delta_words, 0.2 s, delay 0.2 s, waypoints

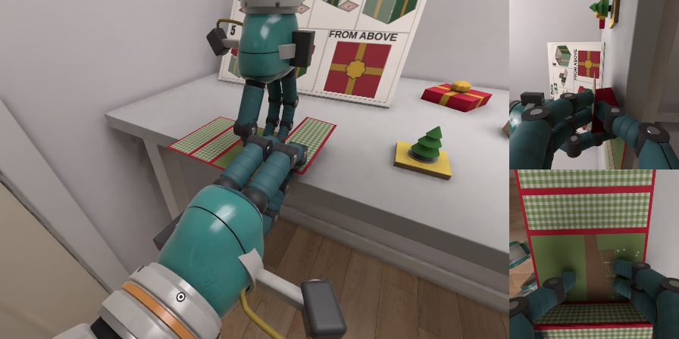R 16 154 264, 0 100 1, 50 -1 87, 40, tips 0 -29 145, 12 28 147, -12 28 147. L 32 134 180, 50 0 87, 0 100 0, 0, tips 0 8 145, 12 -8 147, -12 -8 147. Base. Head 8 38. Camera 171, 0 61 79, 100 0 0

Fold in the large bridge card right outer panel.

R down 2 tipaway 0 open 2t500499501i500501500m500500501 L away 1 open 20t500512500i500489500m500490500 B500500500 E499500
